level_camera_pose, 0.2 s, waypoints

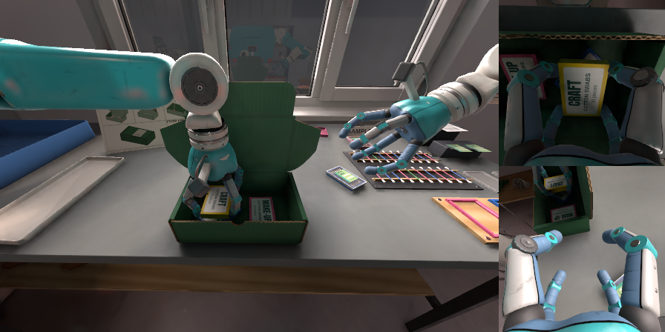R 213 162 284, -77 64 5, 55 62 55, 69, tips 0 -41 123, 42 0 123, 0 41 123, -42 0 123. L -63 250 241, 0 100 -1, -70 0 -71, 78, tips 0 47 123, 42 0 123, 0 -44 123, -44 0 123. Base. Head 0 35. Camera 1042, 0 57 82, 100 0 0
R553540321423564505555562555069t500500500i500500500m500500500r500500500 L484562310500600499430500429078t500500500i500500500m500500500r500500500 B500500500 E500500

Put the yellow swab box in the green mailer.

R551540333406531512532580551062t500501500i498500500m500499500r502500500 L484565310500600499430500429063t500494500i489499499m498512499r514499498
